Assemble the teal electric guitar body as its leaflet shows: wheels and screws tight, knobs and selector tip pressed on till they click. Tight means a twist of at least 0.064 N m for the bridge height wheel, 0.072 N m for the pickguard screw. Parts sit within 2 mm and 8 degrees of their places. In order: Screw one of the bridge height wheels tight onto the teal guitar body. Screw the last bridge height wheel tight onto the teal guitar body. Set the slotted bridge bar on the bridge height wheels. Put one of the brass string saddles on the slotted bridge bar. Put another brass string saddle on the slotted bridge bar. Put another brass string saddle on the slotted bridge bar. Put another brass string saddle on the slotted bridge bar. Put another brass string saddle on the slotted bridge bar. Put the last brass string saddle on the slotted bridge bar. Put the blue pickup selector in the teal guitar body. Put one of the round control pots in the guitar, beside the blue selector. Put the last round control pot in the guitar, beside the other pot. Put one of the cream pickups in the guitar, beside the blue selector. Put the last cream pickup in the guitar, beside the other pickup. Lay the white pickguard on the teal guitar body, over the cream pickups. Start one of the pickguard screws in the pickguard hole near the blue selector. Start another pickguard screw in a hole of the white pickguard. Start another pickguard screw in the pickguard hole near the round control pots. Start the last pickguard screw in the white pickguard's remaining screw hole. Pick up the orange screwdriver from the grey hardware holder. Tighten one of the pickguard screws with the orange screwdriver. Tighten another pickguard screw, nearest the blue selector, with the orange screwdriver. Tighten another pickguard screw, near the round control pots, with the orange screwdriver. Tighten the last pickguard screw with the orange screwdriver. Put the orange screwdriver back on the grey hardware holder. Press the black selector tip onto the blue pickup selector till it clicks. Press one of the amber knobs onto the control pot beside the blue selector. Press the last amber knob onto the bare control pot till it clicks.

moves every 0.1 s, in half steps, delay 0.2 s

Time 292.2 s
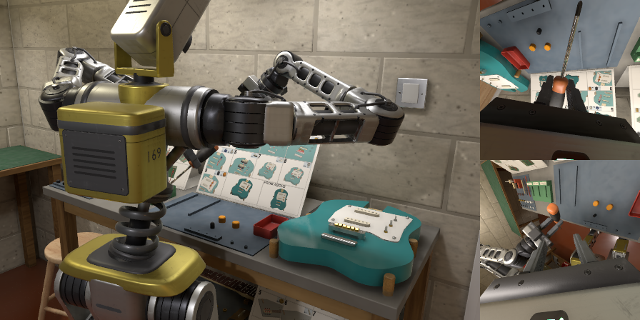C515 R496548533438574524570567473052e574534469 L468581544549584523458500591026e377510554

L524480487500556485500
L524480487500554485500e488526503
L523480488499554484500e491560511
L518484489498550486500e496574514
L510490492498530490500e498548508
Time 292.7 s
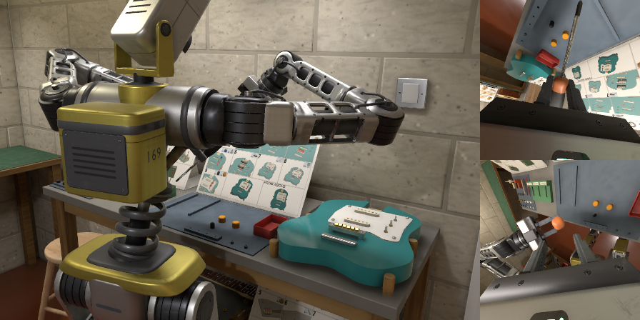C515 R496548532438574524570567473052e574534469 L476575541565575491513500599026e371513553

Le499514502
hold
L498500499
R497504503
R481524507
